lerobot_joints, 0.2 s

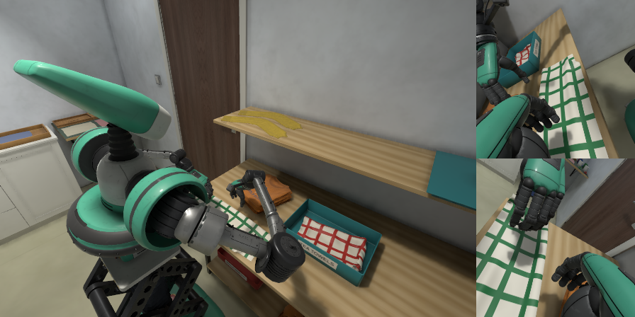R joints 50 51 -58 115 77 -61 -22, 417 -73 114, 0 2 -100, 28 96 2, 54, tips 15 12 124, 21 82 125, 4 82 125, -12 82 122, -28 84 109. L joints 38 62 -55 136 69 -57 -12, 314 75 111, 0 -2 -100, -26 96 -2, 55, tips 15 -12 124, 21 -82 125, 4 -82 125, -13 -83 122, -28 -85 109. Torso joints 277. Base. Camera -138 -589 786, 63 58 -51, 67 -74 -1
{"right_j1.pos": 50.0, "right_j2.pos": 51.0, "right_j3.pos": -57.7, "right_j4.pos": 115.0, "right_j5.pos": 77.1, "right_j6.pos": -60.6, "right_j7.pos": -22.1, "right_grip.pos": 57, "right_thumb_x.pos": 14.9, "right_thumb_y.pos": 12.2, "right_thumb_z.pos": 124.3, "right_index_x.pos": 20.9, "right_index_y.pos": 81.6, "right_index_z.pos": 125.4, "right_middle_x.pos": 4.0, "right_middle_y.pos": 81.6, "right_middle_z.pos": 125.3, "right_ring_x.pos": -12.4, "right_ring_y.pos": 82.0, "right_ring_z.pos": 121.7, "right_little_x.pos": -27.7, "right_little_y.pos": 84.3, "right_little_z.pos": 109.2, "left_j1.pos": 38.1, "left_j2.pos": 62.2, "left_j3.pos": -54.9, "left_j4.pos": 135.6, "left_j5.pos": 68.9, "left_j6.pos": -56.8, "left_j7.pos": -12.4, "left_grip.pos": 57, "left_thumb_x.pos": 15.0, "left_thumb_y.pos": -12.1, "left_thumb_z.pos": 124.2, "left_index_x.pos": 21.0, "left_index_y.pos": -81.9, "left_index_z.pos": 125.2, "left_middle_x.pos": 3.9, "left_middle_y.pos": -81.9, "left_middle_z.pos": 125.1, "left_ring_x.pos": -12.8, "left_ring_y.pos": -82.6, "left_ring_z.pos": 121.7, "left_little_x.pos": -27.8, "left_little_y.pos": -84.7, "left_little_z.pos": 109.5, "t1.pos": 277.1, "forward.pos": 0.0, "left.pos": 0.0, "turn_left.pos": 0.0}

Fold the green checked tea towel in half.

{"right_j1.pos": 51.6, "right_j2.pos": 43.1, "right_j3.pos": -60.5, "right_j4.pos": 108.9, "right_j5.pos": 79.7, "right_j6.pos": -63.5, "right_j7.pos": -32.6, "right_grip.pos": 57, "right_thumb_x.pos": 15.0, "right_thumb_y.pos": 12.3, "right_thumb_z.pos": 124.2, "right_index_x.pos": 20.8, "right_index_y.pos": 81.8, "right_index_z.pos": 125.4, "right_middle_x.pos": 4.1, "right_middle_y.pos": 81.7, "right_middle_z.pos": 125.2, "right_ring_x.pos": -12.3, "right_ring_y.pos": 82.2, "right_ring_z.pos": 121.7, "right_little_x.pos": -27.9, "right_little_y.pos": 84.5, "right_little_z.pos": 109.1, "left_j1.pos": 40.3, "left_j2.pos": 52.8, "left_j3.pos": -59.1, "left_j4.pos": 130.3, "left_j5.pos": 69.2, "left_j6.pos": -60.7, "left_j7.pos": -20.1, "left_grip.pos": 57, "left_thumb_x.pos": 15.0, "left_thumb_y.pos": -12.0, "left_thumb_z.pos": 124.2, "left_index_x.pos": 20.9, "left_index_y.pos": -81.3, "left_index_z.pos": 125.1, "left_middle_x.pos": 3.9, "left_middle_y.pos": -82.3, "left_middle_z.pos": 125.0, "left_ring_x.pos": -12.8, "left_ring_y.pos": -82.8, "left_ring_z.pos": 121.7, "left_little_x.pos": -27.9, "left_little_y.pos": -83.9, "left_little_z.pos": 109.6, "t1.pos": 277.1, "forward.pos": 0.1, "left.pos": 0.0, "turn_left.pos": 0.0}
